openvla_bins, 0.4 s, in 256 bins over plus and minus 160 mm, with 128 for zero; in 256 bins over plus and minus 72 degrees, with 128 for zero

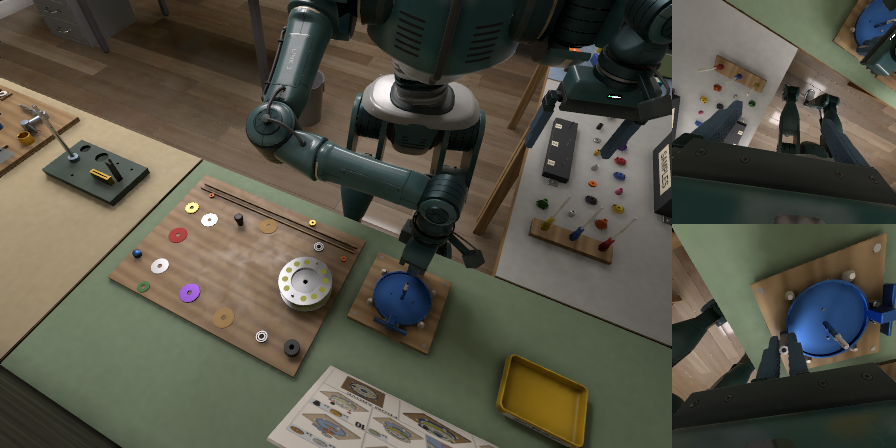R 157 84 728, -2 58 81, -52 69 -51, 12. L 381 -130 601, -2 58 81, -98 -17 10, 110. Base. Camera 681, 2 -58 -81

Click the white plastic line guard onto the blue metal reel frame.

128 127 127 128 128 128 62 128 128 128 128 128 128 255 128 128 128
